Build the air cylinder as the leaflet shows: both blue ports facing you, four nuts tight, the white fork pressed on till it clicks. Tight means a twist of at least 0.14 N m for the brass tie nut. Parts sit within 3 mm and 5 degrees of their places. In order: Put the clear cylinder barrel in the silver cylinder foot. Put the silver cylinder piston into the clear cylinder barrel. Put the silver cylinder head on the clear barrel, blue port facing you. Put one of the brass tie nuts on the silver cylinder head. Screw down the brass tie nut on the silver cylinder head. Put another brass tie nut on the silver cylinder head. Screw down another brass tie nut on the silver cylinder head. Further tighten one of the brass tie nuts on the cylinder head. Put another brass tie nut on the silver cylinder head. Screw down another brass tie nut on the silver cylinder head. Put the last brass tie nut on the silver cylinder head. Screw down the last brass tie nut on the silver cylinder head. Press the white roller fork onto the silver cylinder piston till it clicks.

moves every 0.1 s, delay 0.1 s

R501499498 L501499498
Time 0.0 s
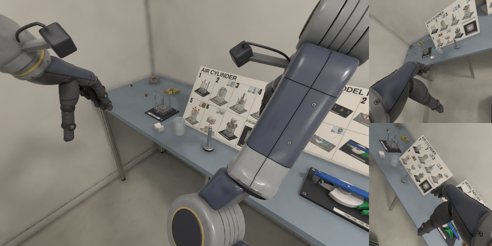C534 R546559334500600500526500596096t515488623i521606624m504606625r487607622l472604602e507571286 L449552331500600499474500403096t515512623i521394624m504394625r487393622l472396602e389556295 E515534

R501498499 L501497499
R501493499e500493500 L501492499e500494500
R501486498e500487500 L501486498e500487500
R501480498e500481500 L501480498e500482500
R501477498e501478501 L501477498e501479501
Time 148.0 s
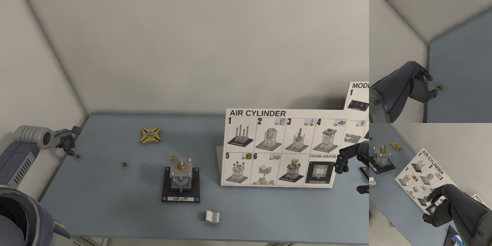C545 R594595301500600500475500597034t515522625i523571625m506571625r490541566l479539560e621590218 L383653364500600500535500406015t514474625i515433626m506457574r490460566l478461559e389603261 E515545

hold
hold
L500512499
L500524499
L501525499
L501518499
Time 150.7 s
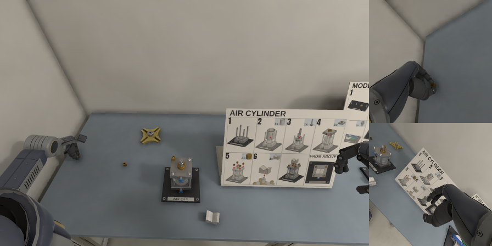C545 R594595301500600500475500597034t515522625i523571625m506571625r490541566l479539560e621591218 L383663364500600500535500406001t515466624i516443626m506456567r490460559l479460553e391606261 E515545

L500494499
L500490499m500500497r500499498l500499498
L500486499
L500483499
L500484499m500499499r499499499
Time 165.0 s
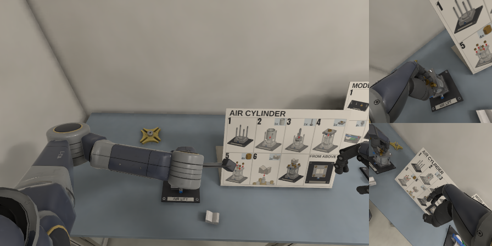C545 R593595300500600500475500597034t515522625i523571625m506571625r490541566l479539560e621591218 L502635328500600500504500400005t515467625i515437626m507457574r490459566l478461559e428590321 E515545

L498500499500510500500t501493498i501507498m500500499r500500499l501500499
L499500500500522500500t501488496i502511496m500500497r500500497l501500497
L499499500500534500500t502482493i503517493e461477491
L499499499500545500500t502480492i503517493m500500497r500500497
L498499499500550500500t502479492m500500497r500500497l500500498e453465481
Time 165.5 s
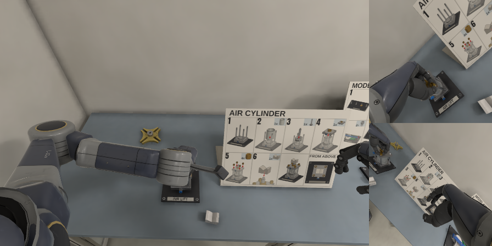C545 R593595300500600500475500597034t515522625i523571625m506571625r490541566l479539560e621591218 L502635328499600500473500404001t515465624i516442625m507457572r490460563l479460557e418585319 E515545

L498500499500549499500t502478491i504519492m500500497l500500498
L499500499500544499500t502477491i504521491m500500497r500500497l500499498e480454492
L499499499500537499500t502478491m500500497r500500497l501499498
L500499499499531499500t505479492m500500497l500499498
L499499500499528499500t506481492i502519491m500500497r500499498l500499498e504479502
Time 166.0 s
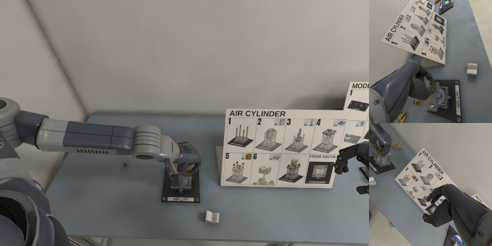C545 R593595301500600500475500597034t515522625i523571625m506571625r490541566l479539560e621591218 L502635328499600500408499461000t513463623i517442625m507457567r490460559l479460554e404559314 E515545

Re501499500 L499499501500528500500t505481493i502518493m500500497l500500498e500504500
L499499500500529500500t505482493i501517493m500499498r499499498l500499498e497532498
L500499498500530499500m500499498r499499499e500548497
L499499499500532499500t505484494i501516493m500499499
L499499499500533500500i502515494r500498499
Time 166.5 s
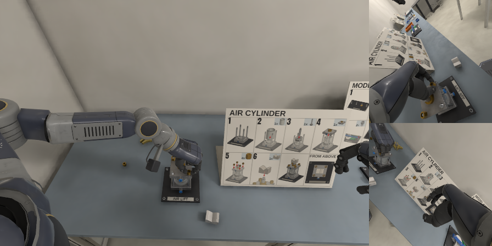C545 R593595300500600500475500597034t515522625i523571625m506571625r490541566l479539560e621590218 L502635328500600500400500508000t515464624i517442625m507456563r490459556l478458551e403569313 E515545

L500500499500528500500t503485494
L500499499500515500500t502483494i503517493
L499499498t501482493i502518492
Lt501479492i502520492
Lt502479491i503520491
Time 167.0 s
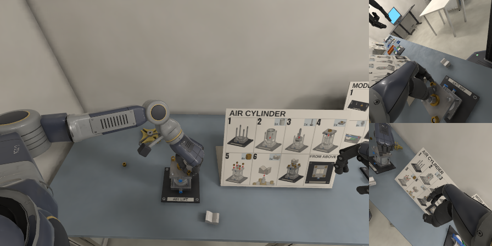C545 R593595300500600500475500597034t515522625i523571625m506571625r490541566l479539560e621590218 L502635328500600500411500545000t516464624i516442625m507455563r490457556l478458551e409576316 E515545

Lt502488496i502511496
L499499499500499500500t501499500i501501500
L499499499500490500500t501502500i498499500
L499500499501472500500t501503500i499497500e485488491
L499500499501462500500t501503500i499497500
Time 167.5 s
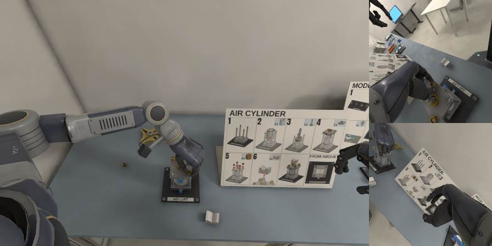C545 R593595300500600500475500597034t515522625i523571625m506571625r490541566l479539560e621590218 L502635328500600500408500539003t515465624i517440625m507455563r490457556l478458551e407575315 E515545

L499499499500463500500
L499499499500466500500e493485496
L500500499500467499500
L500500499500468499500e497508497
L500499499500468500500t500502500m500500502r500501502l500501501
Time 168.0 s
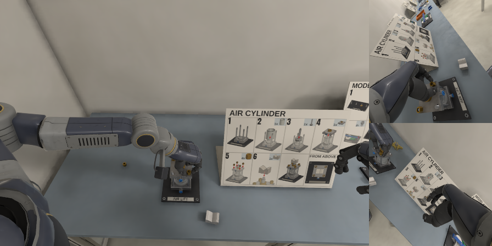C545 R593595300500600500475500597034t515522625i523571625m506571625r490541566l479539560e621590218 L502635328500600500405500469007t516468624i516437625m507455563r490457556l478458551e401568311 E515545

L500499500500463500500i500499500m500500504r500502504l500502504
L500499500501457500500t499502500i499499500m500501504r500503505l501503504
L500499500501454500500t499502500i499499500m499501507r500501506l501501505
L499499500501452500500i499499500m499500505e542533517
L499500500500452500500r500500504l500500503
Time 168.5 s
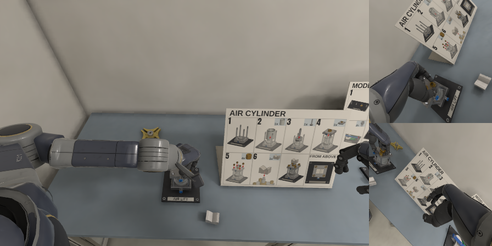C545 R593595301500600500475500597034t515522625i523571625m506571625r490541566l479539560e621590218 L502635328500600500445500416009t515470624i515436625m507456568r490460561l479461555e409584313 E515545

L500500500500453501500m500500502e555526515
L499500499500465501500m500500502r500500502l500500502
L499500498500484501500m500500502r500500502
Lm500500502
L498500499500500501500m500500502
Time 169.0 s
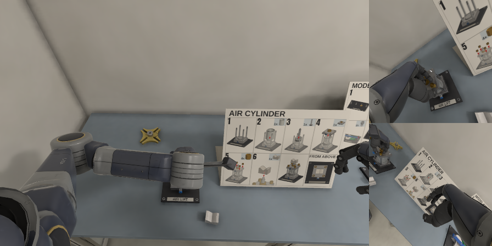C545 R593595300500600500475500597034t515522625i523571625m506571625r490541566l479539560e620590218 L502635328501600500510500400011t515471624i515435625m506457572r490459565l478461559e428596319 E515545

Li500501500
Lt500496500i501505500
hold
L499500499500501500500i501505500
L499500499500503500500t500497500i500504500
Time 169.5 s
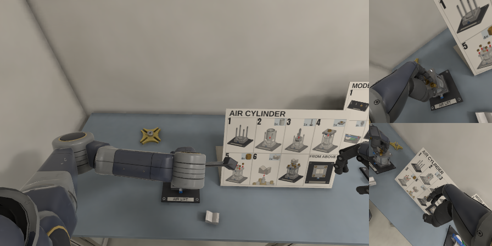C545 R593595300500600500475500597034t515522625i523571625m506571625r490541566l479539560e621591218 L502635328500600500510500400006t515469624i516438626m506457574r490460566l478460559e429596319 E515545

L499499499500511500500t500497500
L499499499500522500500t500501500i500501500e475487497
L499500500500535500500t501488496i502513495m500500498r500500498l501500499
L499500499500546500500t502478491i504524489m500500497r500500497l501500497e449471486
L499499498500551500500t502475490i504524489m500500497
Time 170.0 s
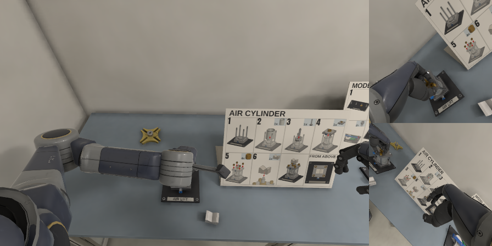C545 R593595300500600500475500597034t515522625i523571625m506571625r490541566l479539560e621590218 L502635328499600500477500403003t516467624i516442625m506457574r490459566l479460559e419591317 E515545

L499500498500551499500m500500497r500500497e460459485
L499499498499547499500i502524489m500500497r500500497l500500498
L499499499499538499500t506479492i502523490m500500497l500500498e488455499
L499499499500532499500t506481493i502521490m500500497r500500497l500500498
L498499500500530499500t506483494i503518492m500500497r500500497l500499498
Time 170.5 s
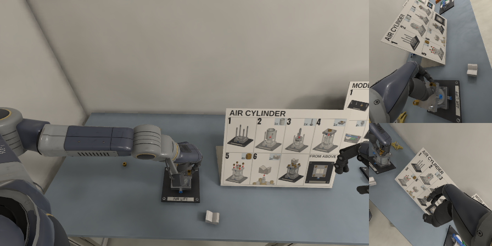C545 R593595300500600500475500597034t515522625i523571625m506571625r490541566l479539560e621590218 L502635328499600500411499455000t513465623i517443625m506456569r490460561l479460555e402569312 E515545

L498500500500530500500t504486495i503516494m500500497l500499498
L498499500500530500500t503487496i502514495m500500497r500499497l500499498e501520500
L499499499499531499500m500500497l500499498e504540499
L499500499499533499500t502488496m500499498
L499500499500534500500t501488496m500499498r499499499l500499499
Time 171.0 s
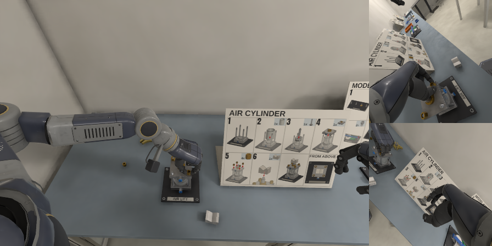C545 R593595300500600500475500597034t515522625i523571625m506571625r490541566l479539560e621590218 L502635328500600500401500510001t516465624i516442625m506456564r490459557l478459552e403571313 E515545

L499499499500526500500t501489497i503514495
L499499499500512500500r499499499
hold
Lr500499499
Lt501490497i501512496
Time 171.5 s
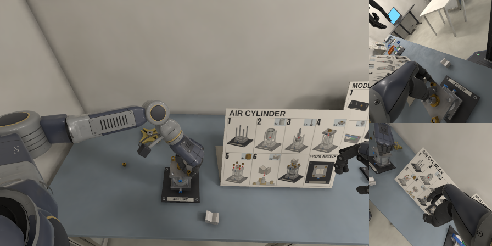C545 R593595300500600500475500597034t515522625i523571625m506571625r490541566l479539560e621590218 L502635328501600500411500545002t516465624i517442626m506455563r490458556l478458551e408576316 E515545

Lt500495499i500506498
L499500499500499500500t501500500i500499500r500501500
L499500499500488500500t500502500i500498500
L499500500500471500500t500503500i500497500e484486491
L499500499500462500500t500504500i500497500e484470493
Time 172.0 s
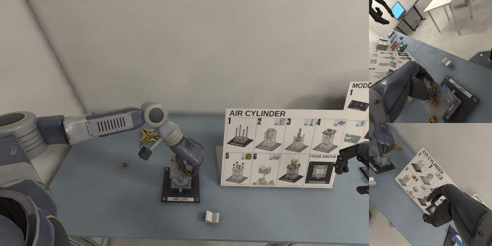C545 R593595300500600500475500597034t515522625i523571625m506571625r490541566l479539560e621590218 L502635328500600500405500532004t516467624i517440626m506455563r490458556l478458551e407576315 E515545

L499499499500464500500i500497500
L499499499500469500500i500497500
Re500501501 L500499499500471500500i500499500e501476502
L500499498500470499500i499498500m500501505r500501502l500502504
L500499498500469499500t500501500m500501506r500501506l500501503
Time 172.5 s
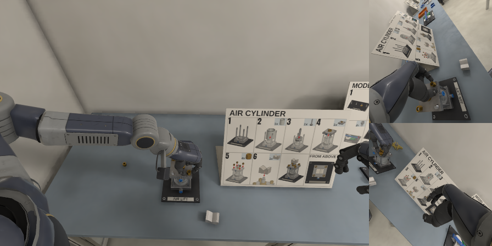C545 R593595300500600500475500597034t515522625i523571625m506571625r490541566l479539560e621591218 L502635328499600500404499471010t516470624i517436626m506455563r490459556l478458551e403561313 E515545

L499500499500467500500m500500506r500501505l501502506
L499499500500465500500t499501500i499500500m500500503l501500503
L500499500501458500500m500500502r500499504l500500503e522539510
L500499501501449500500m500500502l500500502
L500499500501445500500m500500502e553537521
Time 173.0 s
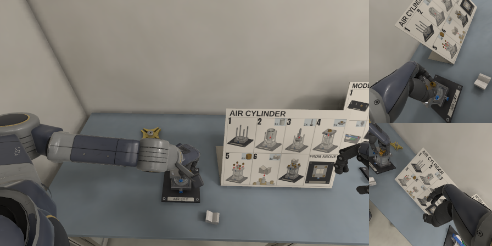C545 R593595301500600500475500597034t515522625i523571625m506571625r490541566l479539560e621591218 L502635328500600500446500416011t515471624i515435626m506456569r490459563l478460557e407576315 E515545

L500500499500449500500m500500502r500500502
L499500499500468501500m500500502l500500501
L498501498500488502500m500500502r500501501
Lm500500502
L498500499m500500502l501501501
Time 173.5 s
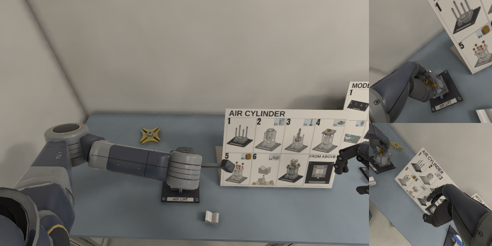C545 R593595300500600500475500597034t515522625i523571625m506571625r490541566l479539560e620591218 L502635328500600500503500400011t515471624i515435626m507456573r490460566l478460559e427590321 E515545

Lt500496500i500506500
Lt500495500i500507500
L500500499500501500500
L499500499500502500500t500496500
L499500499500504500500t500495499i501507498l500500499
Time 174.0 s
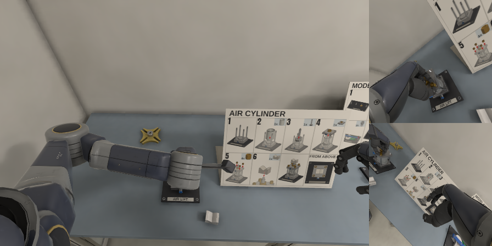C545 R593595300500600500475500597034t515522625i523571625m506571625r490541566l479539560e620591218 L502635328500600500501500400004t515467624i516441626m507456574r490460566l479461560e427590321 E515545

L499500499500514500500t501489496i502514495m500500497r500500497l500500498e483489499
L499500500500526500500t501487495i503516494l501500497
L499499499500539500500t501489496i502513495m500500497r500500497e457474488
L499499499500548500500t501488497i502513496m500500497r500500497l501499497
L499499498500549500500t502486496i503515495m500500497r500500497e459462483
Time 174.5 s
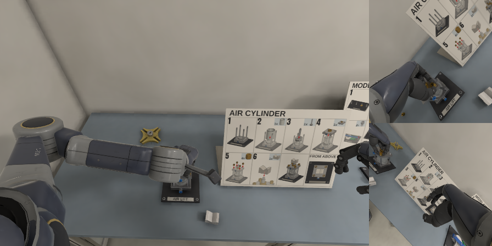C545 R593595300500600500475500597034t515522625i523571625m506571625r490541566l479539560e621591218 L502635328499600500448499415002t515466624i516443625m507456571r490460562l479461556e410579316 E515545

L499500498499547499500t502485495i503516494m500500497l500500498
L499500498499541499500t501488496i502515494m500500497r500500497l500500498
L499499498500533499500t501492498i501512496m500500497l500500498
L499500498500528499500t501494499i501510497m500500497r500499497l500499498
L499500499499527500500t501495498i501509497m500500497l500499498
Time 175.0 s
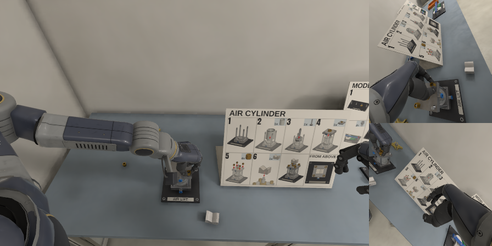C545 R593595300500600500475500597034t515522625i523571625m506571625r490541566l479539560e621591218 L502635328499600500405500470002t515465624i516442626m507456566r490460558l479460553e403558314 E515545

L499500500500528500500t501496499i501508498m500499498e500511501
L499500499500529499500t501497499i501506498m500499500r500498500l500499500e497540497
L498500499499530499500m500500502r500499501l500500502e500548497
L498500499499532500500i501505498m500501503r500499502
L499500499500533500500i501506498r500500502
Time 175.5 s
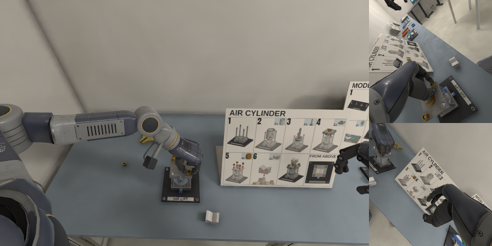C545 R593595300500600500475500597034t515522625i523571625m506571625r490541566l479539560e621591218 L502635328500600500402500518003t516466624i516441626m507456565r490458558l478459553e404570313 E515545

L499500499500524500500t500495498i501509497
L499499498500510500500t500493498i502512497m500500499r499500499l501500499
Lt500491497i502513496m500499498r499499498
Lt501488496i503514495m500500497l500499498
Lt501490497i502511496m500500498r500499498
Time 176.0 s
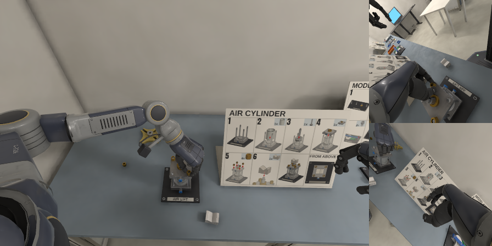C545 R593595300500600500475500597034t515522625i523571625m506571625r490541566l479539560e621591218 L502635328500600500410501544002t515466624i516442626m507456566r490458558l479459553e408575316 E515545

Lt501496499i501505498m500501500r500500499
L498500500500499500500t500501500i499500500m500500502r500501501l500501501
L498500500500485501500t500502500i499498500
L499500500501466501500t500504500i499497500e482484490
L499499499501461500500t501505500i500497500e483470492
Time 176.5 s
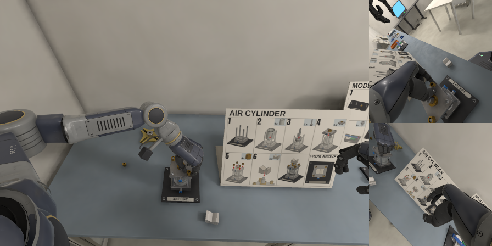C545 R593595300500600500475500597034t515522625i523571625m506571625r490541566l479539560e621591218 L502635328499600500402499521005t514468624i515439626m507456566r490458558l478459553e405572314 E515545

L499499499500467499500i500494499m500500502r500500502l501500502e491467497
L499499500500471499500t501502500m499499503r500501504e499466501
L500499499500472500500i499496499m499499504r500501504
L500500497500472500500i499499500m499499503r500501505l500500502
L500500498500472499500i500501500m500500502r500501503
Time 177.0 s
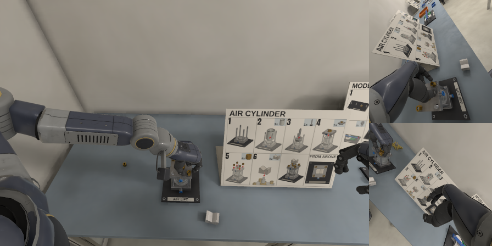C545 R593595300500600500475500597034t515522625i523571625m506571625r490541566l479539560e621591218 L502635328499600500405499470012t515471624i515433625m506455570r490459562l479459555e403559314 E515545

L500499499501471499500m500500502r500500502
L500499500501464500500i500502500m500500502r500500502l500500502
L500499501500456500500m500500502e521542510
L500499501500452500500
L500499500501451500500e547534519
